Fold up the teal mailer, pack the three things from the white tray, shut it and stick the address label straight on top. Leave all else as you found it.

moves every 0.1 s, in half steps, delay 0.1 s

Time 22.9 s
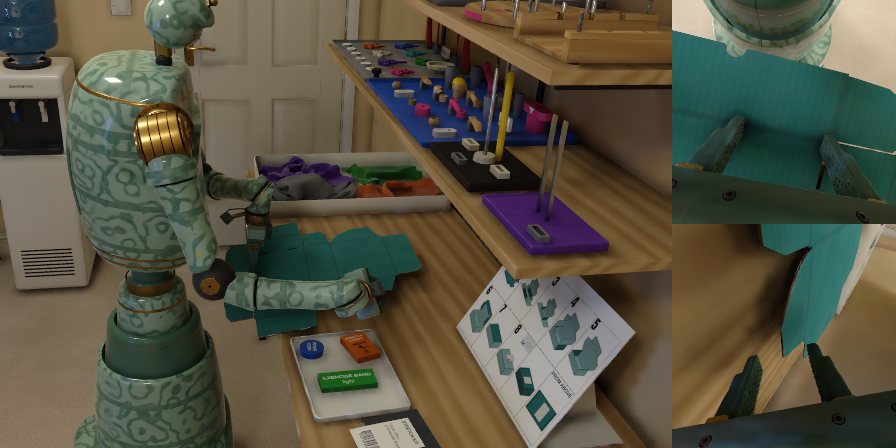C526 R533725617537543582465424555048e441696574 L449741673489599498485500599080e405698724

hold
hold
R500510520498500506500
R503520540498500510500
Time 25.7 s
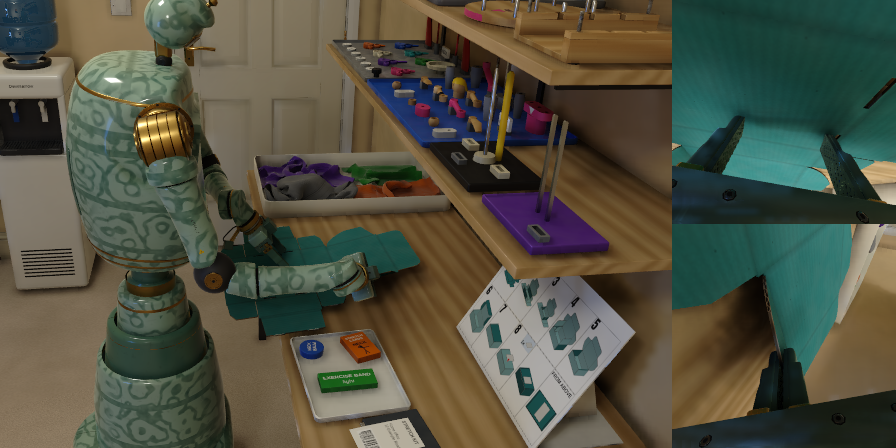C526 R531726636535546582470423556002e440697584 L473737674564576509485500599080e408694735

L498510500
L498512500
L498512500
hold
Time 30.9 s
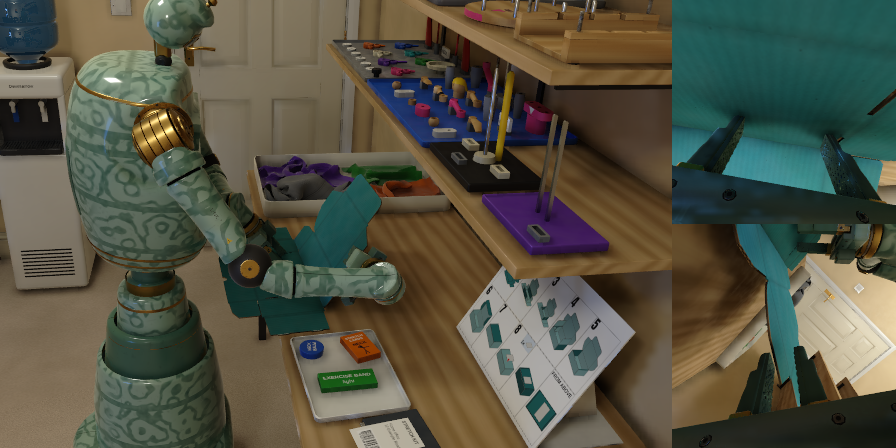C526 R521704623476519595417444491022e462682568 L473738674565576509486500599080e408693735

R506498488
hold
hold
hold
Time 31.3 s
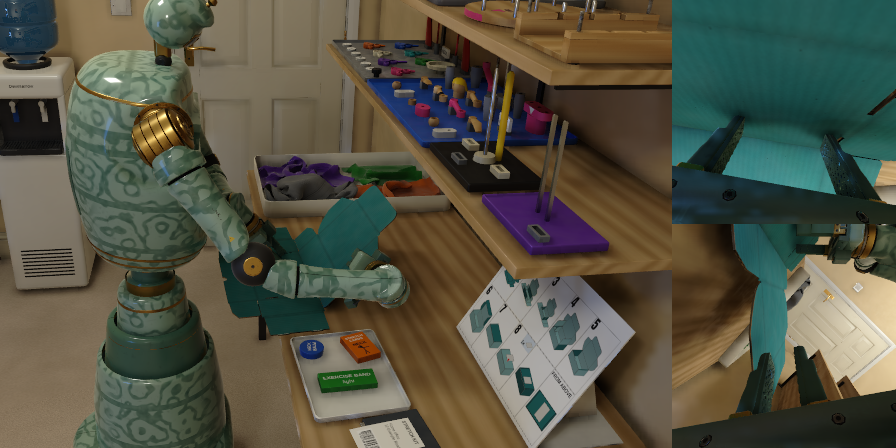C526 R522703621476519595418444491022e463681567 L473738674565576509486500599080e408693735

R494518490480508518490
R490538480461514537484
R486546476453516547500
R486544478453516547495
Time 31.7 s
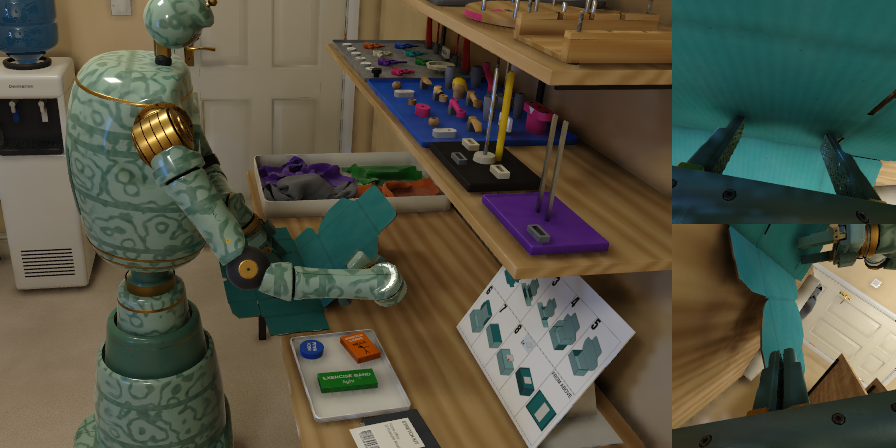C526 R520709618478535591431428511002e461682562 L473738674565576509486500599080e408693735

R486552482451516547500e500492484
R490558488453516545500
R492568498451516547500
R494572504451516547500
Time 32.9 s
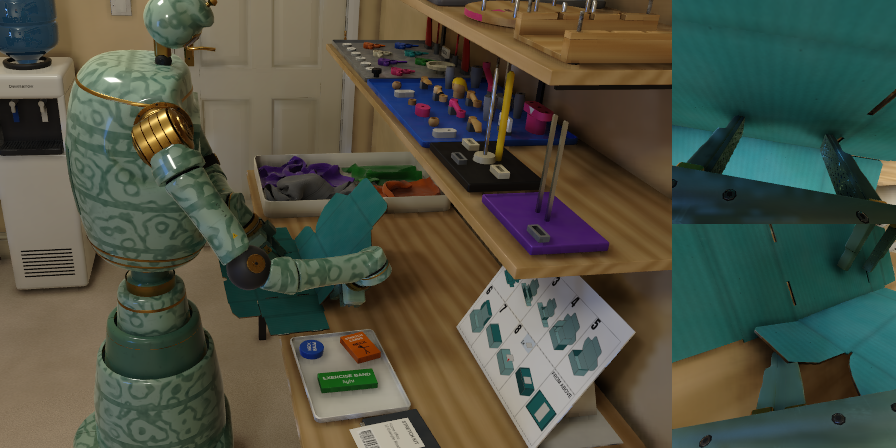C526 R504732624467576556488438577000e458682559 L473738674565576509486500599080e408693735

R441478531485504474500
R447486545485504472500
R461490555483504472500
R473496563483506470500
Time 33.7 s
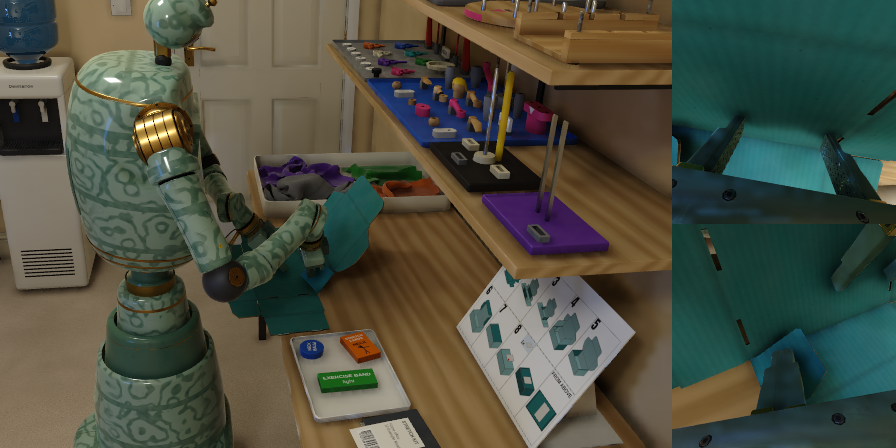C526 R493731645509593535474468591000e449690566 L473738674565576509486500599080e408693735

R523526526490504478500 L500510502498500514500
R508504506498502494500 L502512502496504524500
R486470480508498516500 L502512500497506530500e524492502
R469438461515494528500 L500512500497506530500e526492499
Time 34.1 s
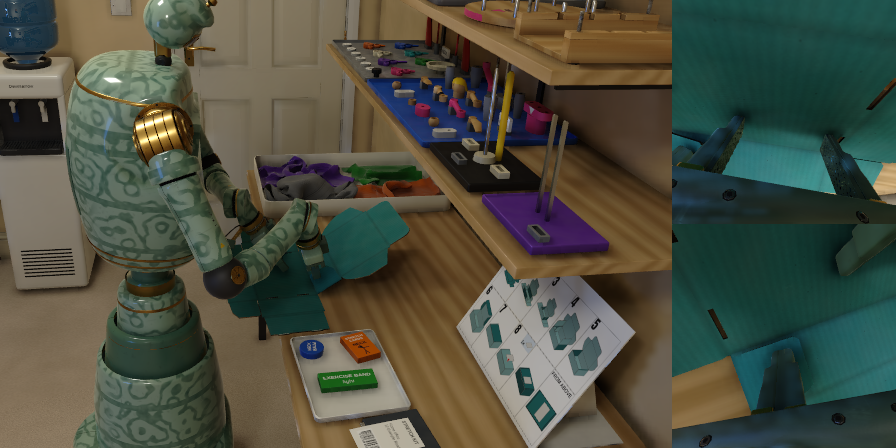C526 R495733648517593532474473593000e448692570 L473738674557582507487500599080e409693734

R469414459510494522500 L500514500497506530500
R473406465504494510500e521474458 L500514500497506528500
R467424463504484496500 L500514500497508528500
R455452449506470486500 L500514500499508528500
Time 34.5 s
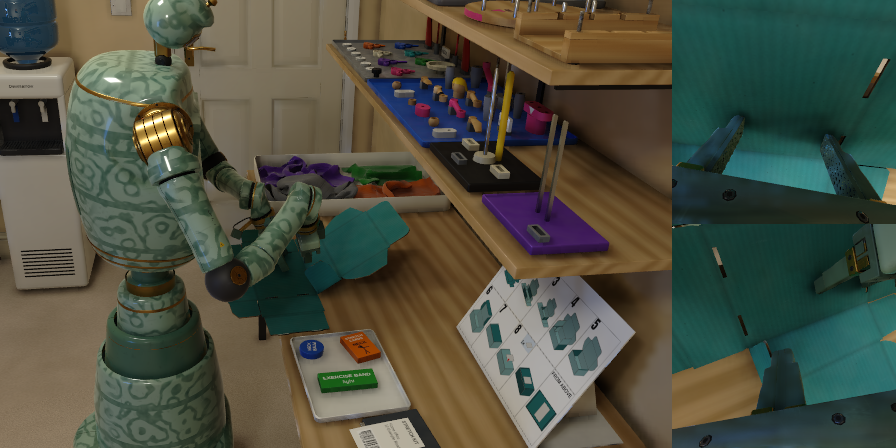C526 R488715639505592539470464588000e450686558 L473739674537593503491500600080e415692733

R443480435510456478500 L500514500499508528500
R435500427511446474500 L500514500499508530500
R433512425513442472500e398460398 L500514500499508528500
R437512429511446472500e402448408 L500512500499508526500
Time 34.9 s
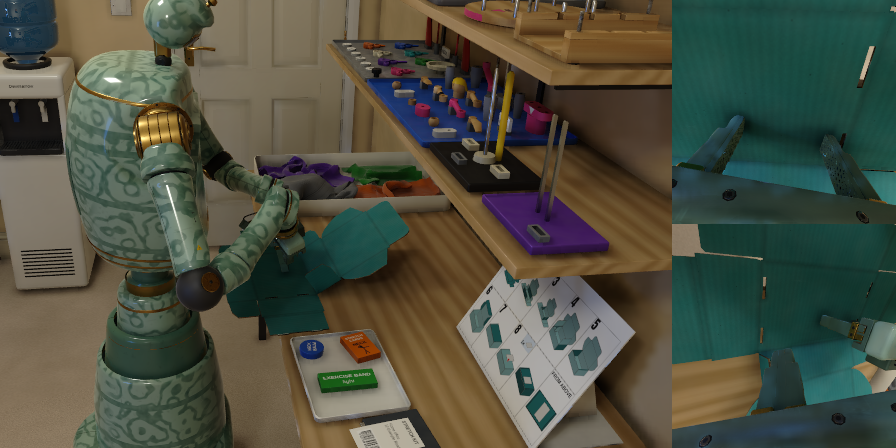C526 R475713625506587549436466569000e434680538 L474739674517599501495500600080e421691730

R461508455508466480500 L500512500498506516500
R486502484
R500500500500498500500
L498510500500502500500
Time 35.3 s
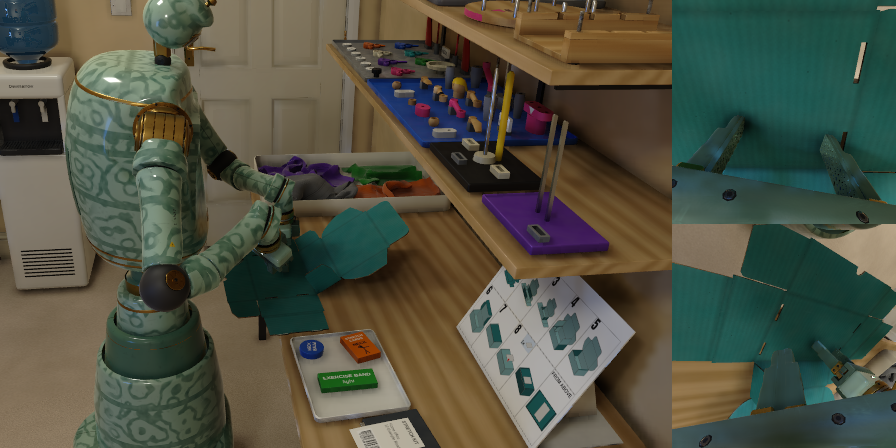C526 R469714619506585553423470557000e426675530 L474739674509600500497500600080e423690729

hold
hold
R464520485504484478500
R427540469505466456500
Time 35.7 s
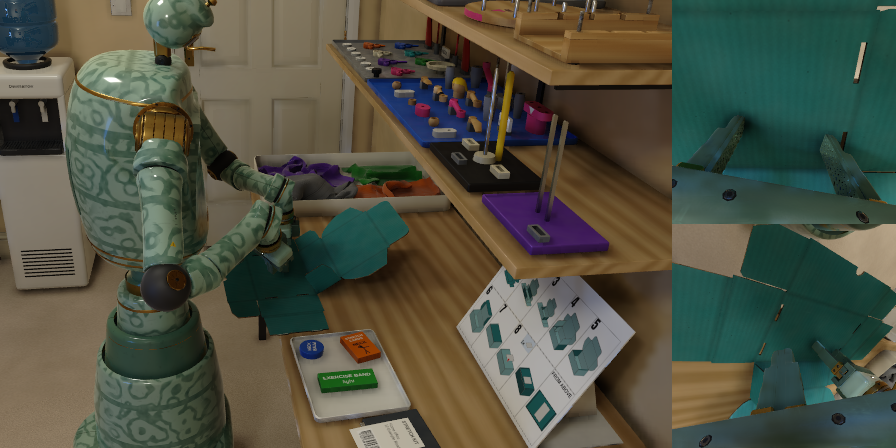C526 R469714619507585553422471556000e427675530 L474739674509600500497500600080e423690729

R407548466507458446500
R409550474509464450500e375436470
R420554492517496474500
R430560513528530499500
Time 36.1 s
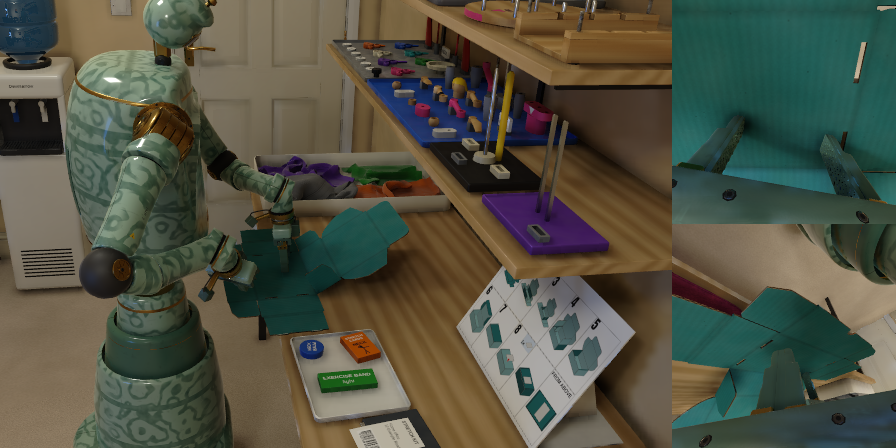C526 R449726613522575563406498535000e397662523 L474739674509600500497500600080e423690729

R439564531534550515500
R443566541536554521500
R457568549534548519500
R477568554526538515500
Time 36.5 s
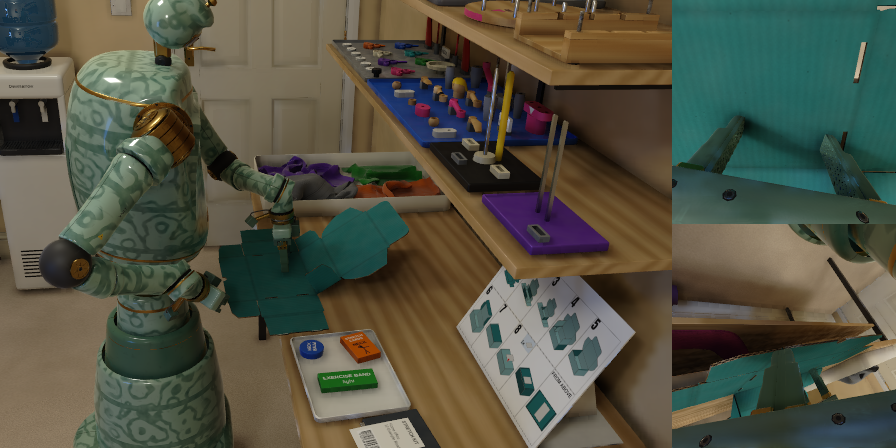C526 R438738619535563569423478560000e381665532 L474739674509600500497500600080e423690729

R511558568516522510500
R537536575
R531492551496494502500
R510452520490486502500
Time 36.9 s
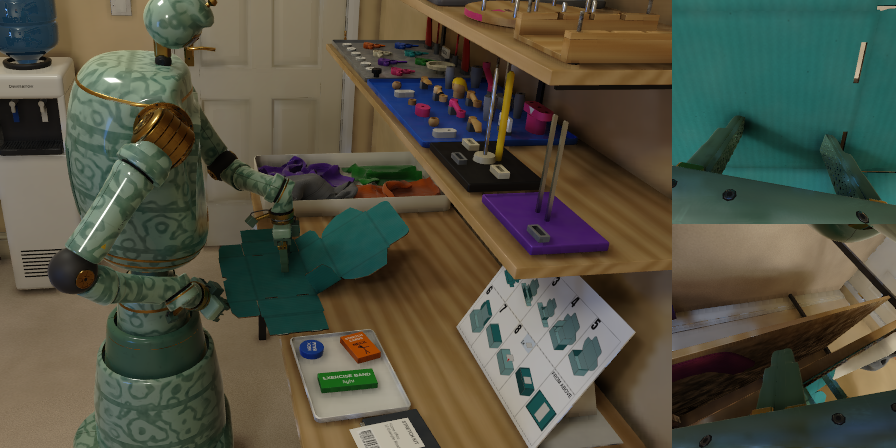C526 R441748633541558570433468567000e378677547 L474739674509600500497500600080e423690729

R504430502486482502500e474488511
R512428502484480502500
R524434508482476502500
R536442509482474502500 L498512500
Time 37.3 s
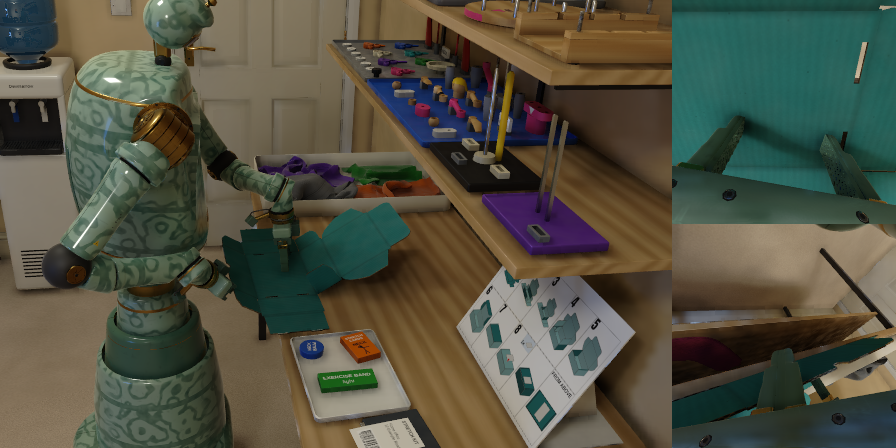C526 R443734634529567568423474559000e375678550 L474739674510600500497500600080e423690729

R546454513480474502500
R554462515480474502500
R562474517480474502500
R566488517480472502500e621550526
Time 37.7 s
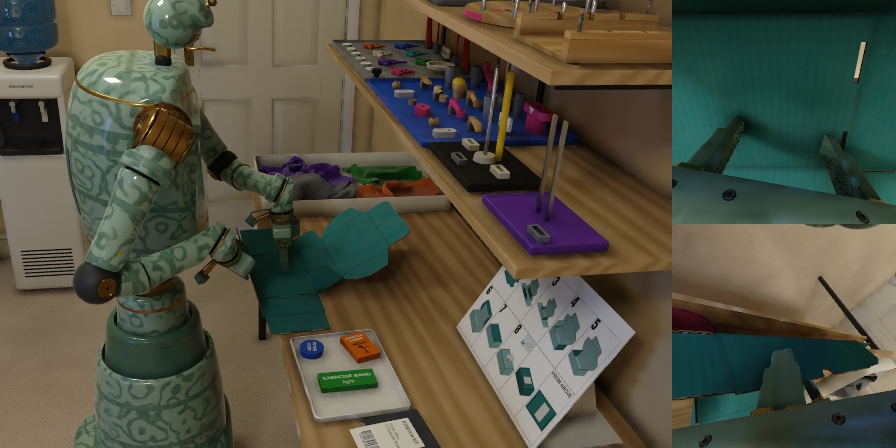C526 R453727637516577562414480548000e393689553 L474739674510600500497500600080e423690729

R568504517480472500500e619542532
R566516517482474498500
R560536515480474498500
R552542511480476498500
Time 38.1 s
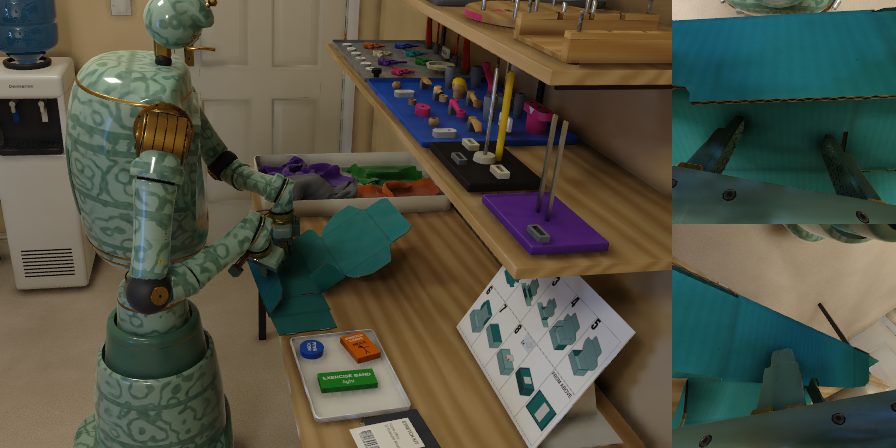C526 R464729640506584554407484534000e411695558 L474739674510599500497500600080e423690729

R532530505486484500500
R512518500494496500500
R486494492508512500500
R460470485518526500500
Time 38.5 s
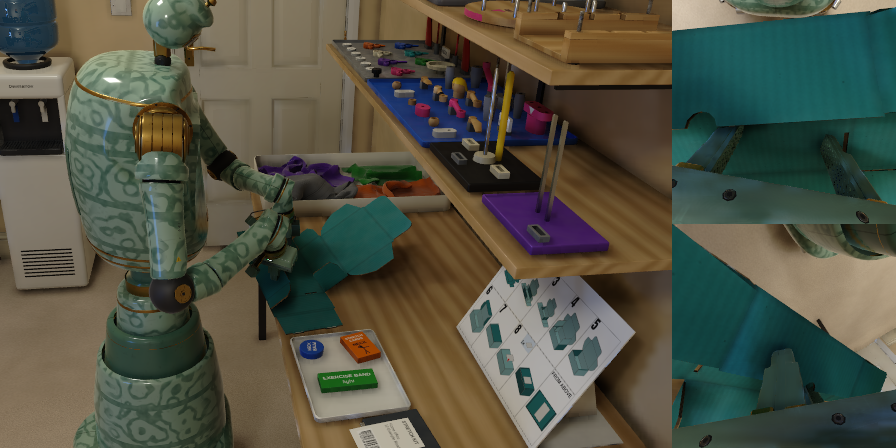C526 R469732641501587549405486527000e422696561 L474739674510599500497500600080e423690729

R436462479522532500500e385478462
R424468477524532498500e365462463
R422492479522528498500e361448467
R426510481518524498500
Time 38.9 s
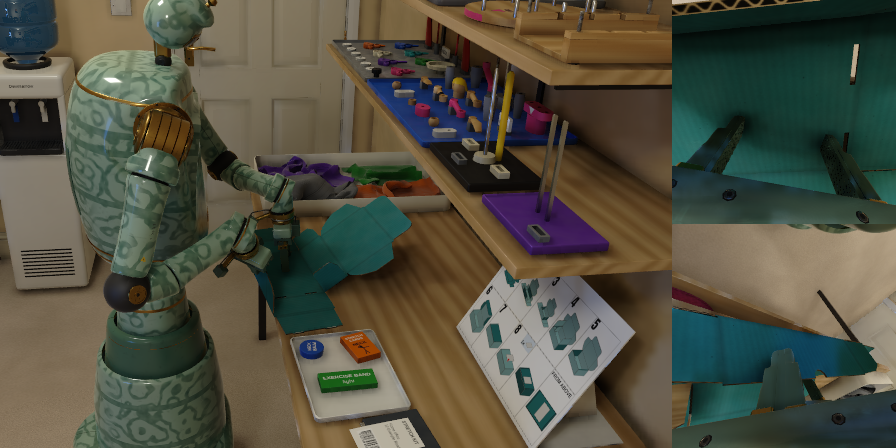C526 R455725637514578561413481545000e401692554 L474739674510600500497500600080e423690729

R450512487512516498500
hold
R498502498
hold
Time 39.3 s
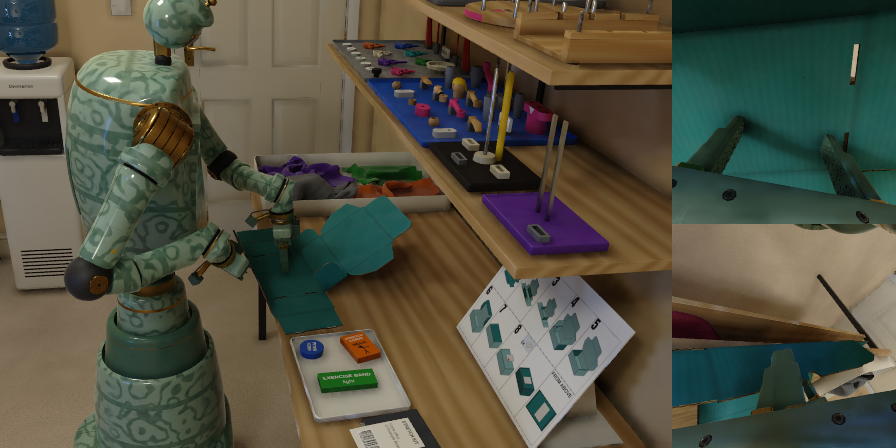C526 R447727635521574564417479551000e383683550 L474739674510600500497500600080e423690729

hold
L490510496500504500500
L482510494500506502500
L470510491500510502500
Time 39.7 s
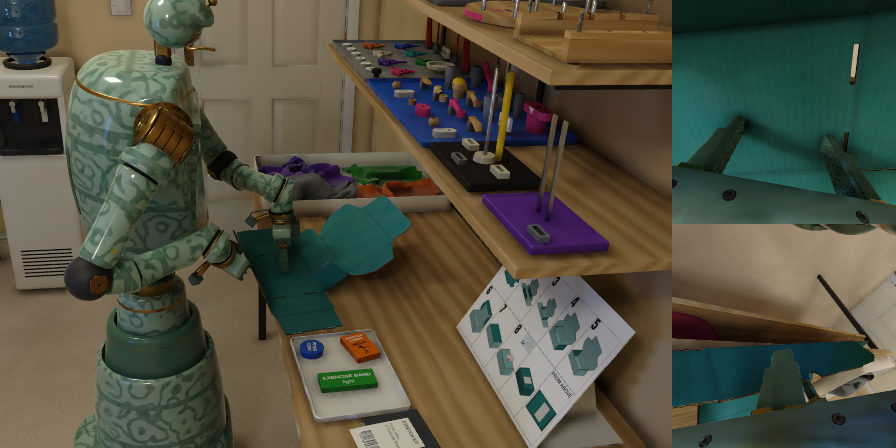C526 R447727635520574564417478551000e383683550 L473739673510599500499500600080e423690729

L464510489500512502500
L460510487500514502500
L462510487500512502500
L466510489500510502500
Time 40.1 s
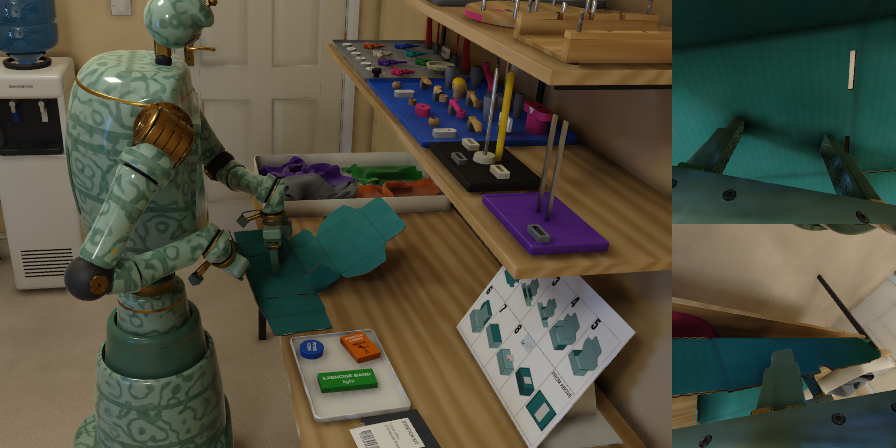C526 R447727635520574564417478551000e383683550 L467739671510599499507500600080e420691730

L474510493500508502500
L482510494
hold
hold
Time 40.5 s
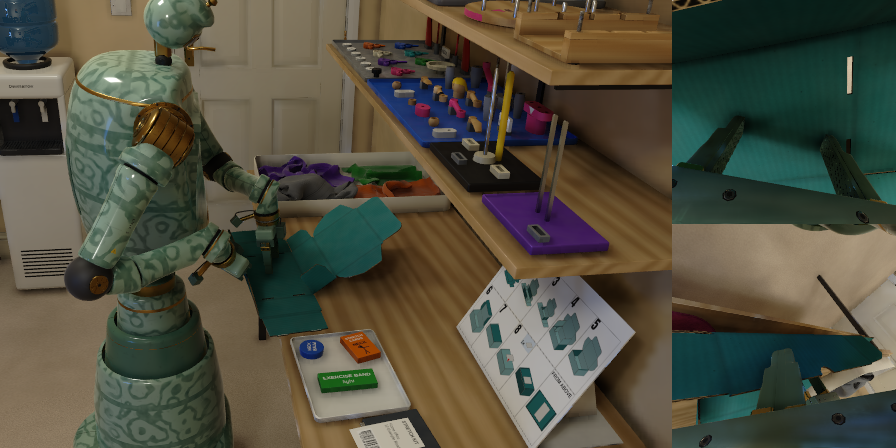C526 R447727635520574564417478551000e383683550 L465739670511599499510500600080e419692730

hold
R505508458503512526500
R512516414505524552500
R520520394507528564500e564462413
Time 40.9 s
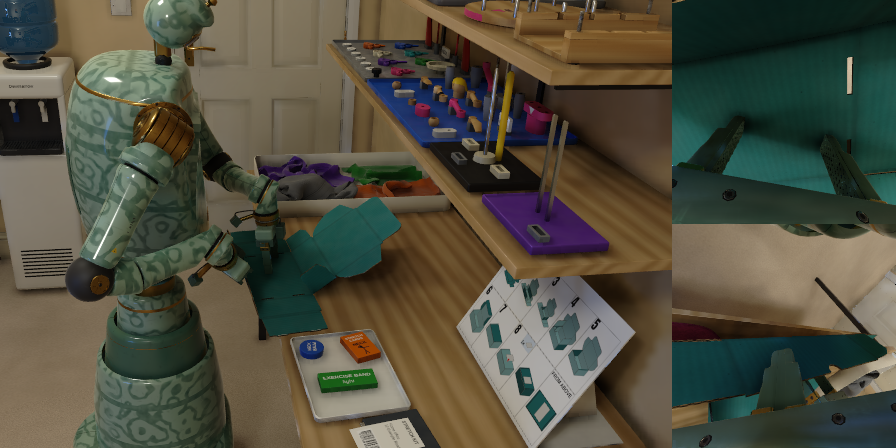C526 R448729627512576564426464557000e388680543 L464739670511599499510500600080e419692730

R520522396507528564500e564456421
R520520396507530566500e565452427
R520516406507528562500e561456441
R519512466505520546500
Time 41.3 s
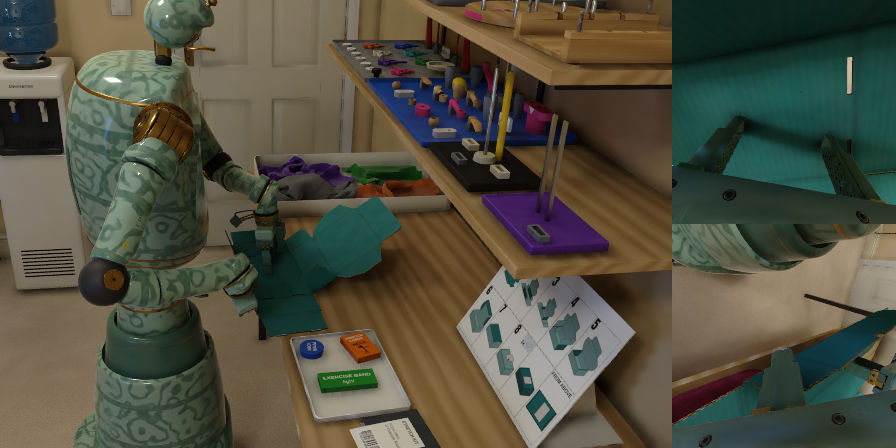C526 R452733606491573568464434566000e401671528 L464739670510599499510500600080e419692730

R519510530503512526500
R531502547494498506500
R551492535488486492500
R557494539484476484500e575534531
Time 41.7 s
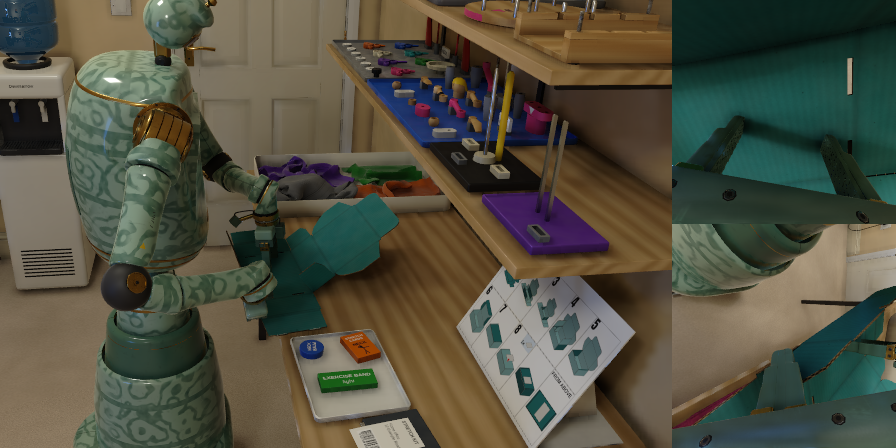C526 R458733610486573567472432568000e409675530 L464739670510599500510499599081e419692730

R551494549480470480500e575540543
R539496559478468478500
R525494562480468480500
R507496564480468484500
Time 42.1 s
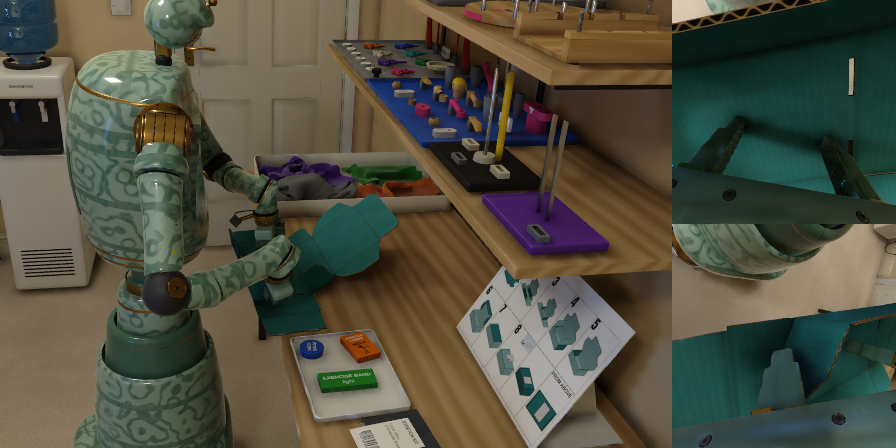C526 R468732622483585550446449567000e428684540 L464739670510600499510500599080e419692730

R493498564480468486500
R475502556480466488500
R463504549480464488500
R449508535480464490500e519520552
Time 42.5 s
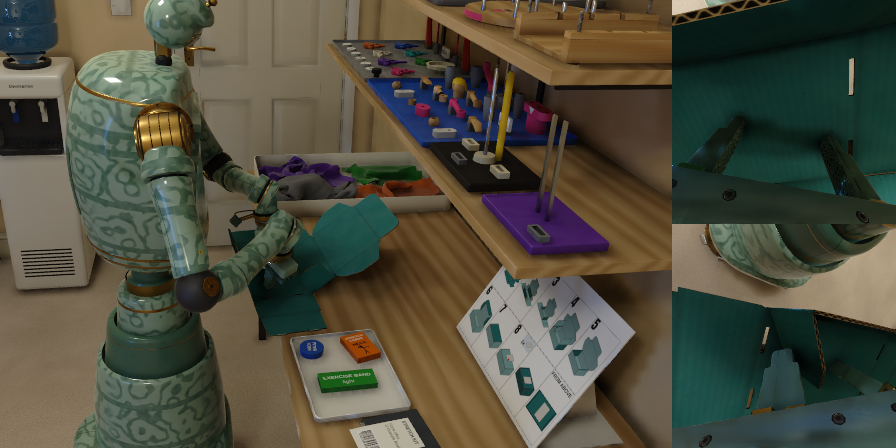C526 R464733633481592535429463560000e437688550 L464739670510600499510500599080e419692730

R442508525482466494500e509518546
R460506513488478498500e505510526
R490500504498494500500
R530484491510516504500
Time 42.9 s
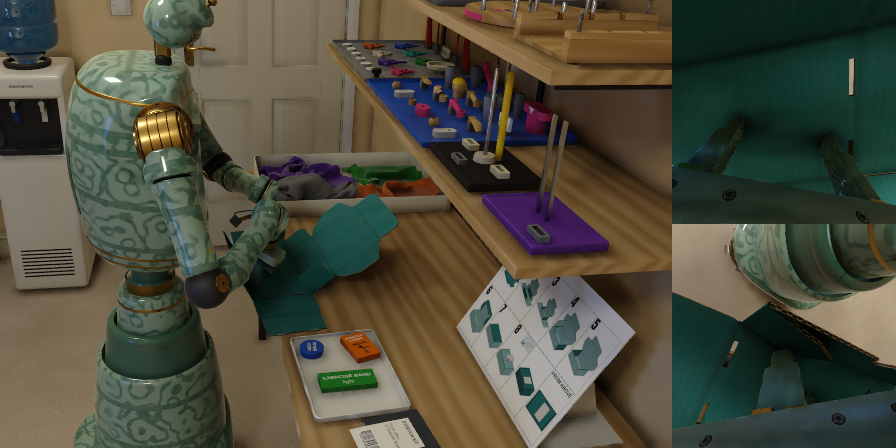C526 R456734637480596521417472548000e440691559 L464739670510599499510500599080e419692730

R556464485518530506500
R558432485514526504500
R542412485506514502500
R523426470510520496500e505472454
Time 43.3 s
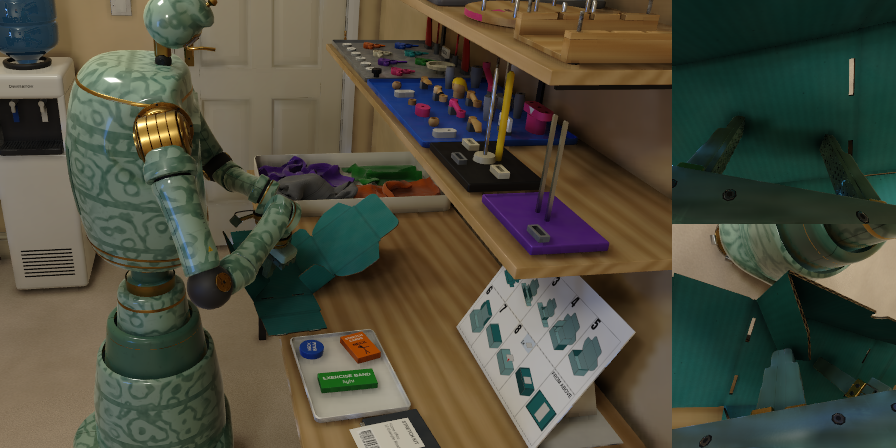C526 R465724634482593532426465558000e443688554 L464739670510599499510500599080e419692730

R509458450518538492500e439480427
R497490434524552490500e380478410
R493510428526560487500e348466413
R493520424526562485500e329456427
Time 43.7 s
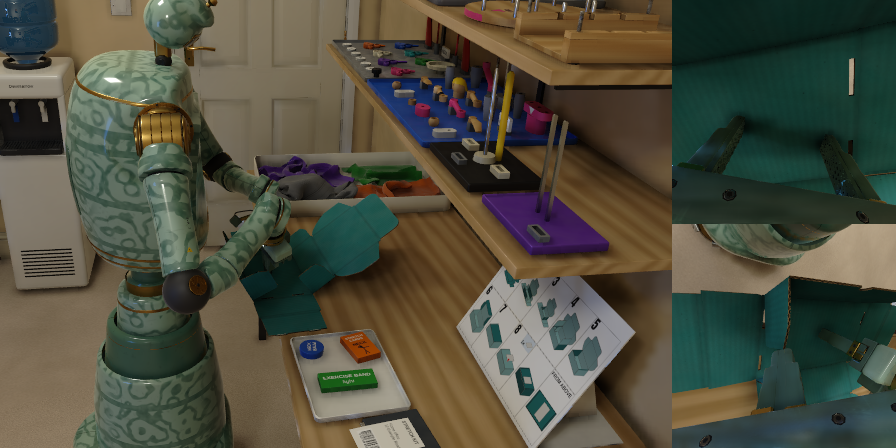C526 R467717622502587549447459574000e426680536 L464739670510600499510500599080e419692730

R493522424526564487500e327452453
R493526432522564498500e350460485
R493530440518564510500e374476512
R491534446516566516500
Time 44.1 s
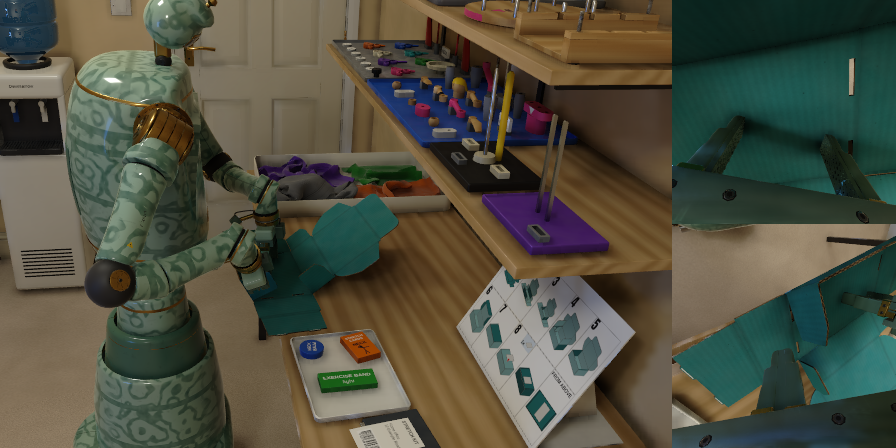C526 R465722608527578556483447583000e395672531 L464739670510599499510500599080e419692730

R491538450516566518500
R489540450518566520500
R491538448518566520500
R491540448516566518500
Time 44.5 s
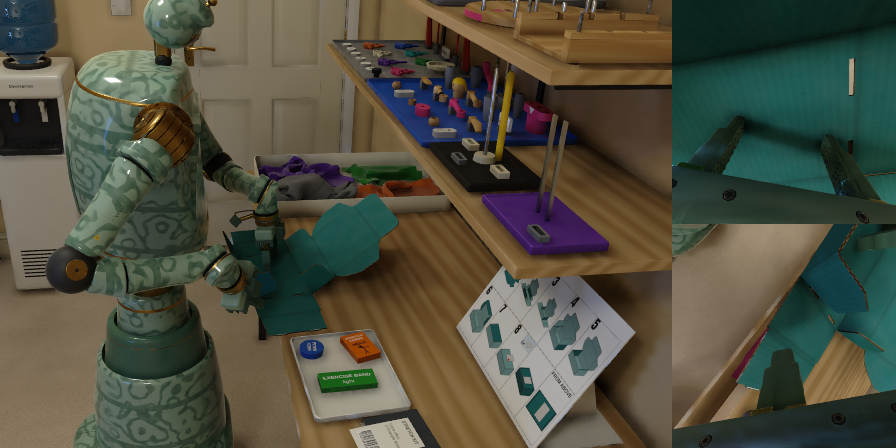C526 R464728599540576551523438575000e381671537 L464739670510600499510500599080e419692730

R491542452516562518500
R497554466514552516500
R512566486510540512500
R536568513504522506500
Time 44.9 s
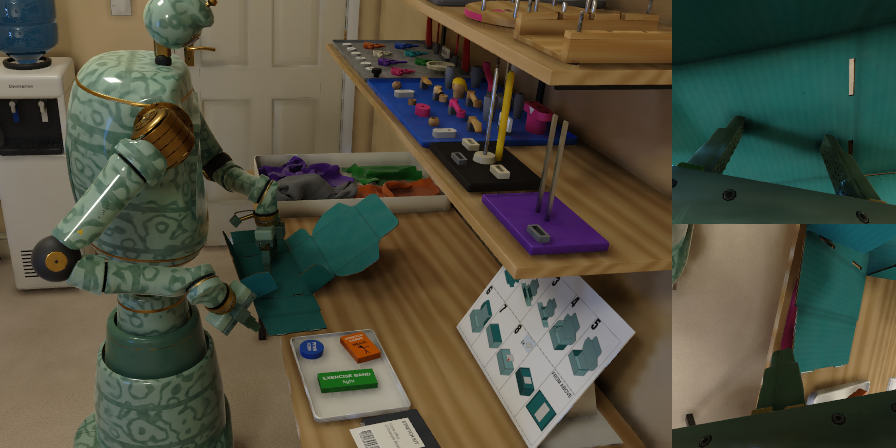C526 R463740590551576540559436548000e369675553 L464739670510599499510500599080e419692730

R553554533e541564555
R540502525e527536531
R516448508500500500500e502502504
R504424506e492492496
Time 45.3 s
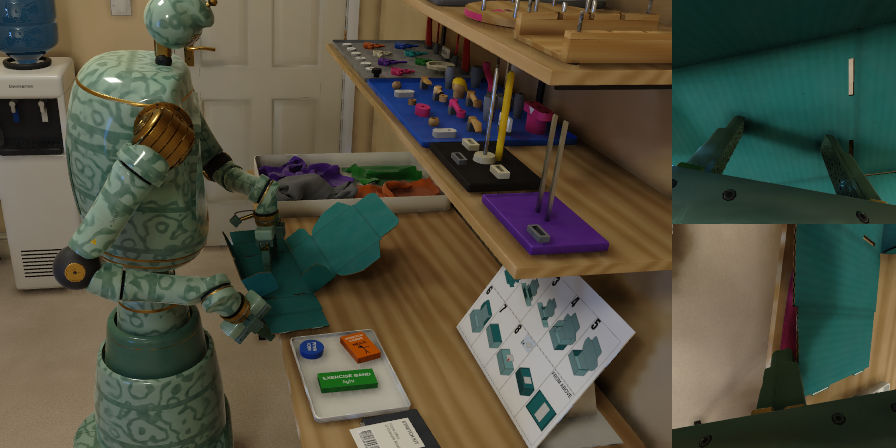C526 R471742595551577539561436546000e374682559 L464739670510599499510500600080e419692730

R502420512500496500500
R502426520500480500500
R498434524500462500500
R497440528502448498500
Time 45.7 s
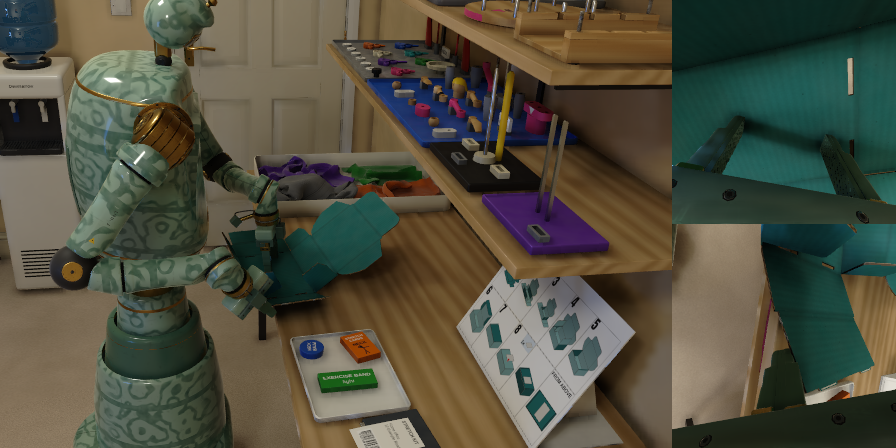C526 R471729598548577543557436551000e374681556 L464739670510599499509500600080e419692730

R495444532504440498500
R491450538506436498500e590472410
R491456540508438498500e591478432
R491462544510438498500
